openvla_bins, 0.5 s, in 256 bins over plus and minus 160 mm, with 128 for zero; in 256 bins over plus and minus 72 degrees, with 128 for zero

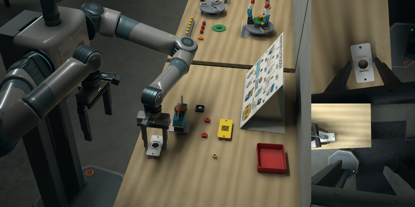R -190 69 1476, 5 78 63, -40 59 -70, 128. L -1 175 1867, 5 77 63, -98 -10 20, 71. Base. Camera 1333, -5 -78 -63

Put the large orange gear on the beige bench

128 128 128 128 128 128 255 127 111 114 128 128 128 142 128 128 128
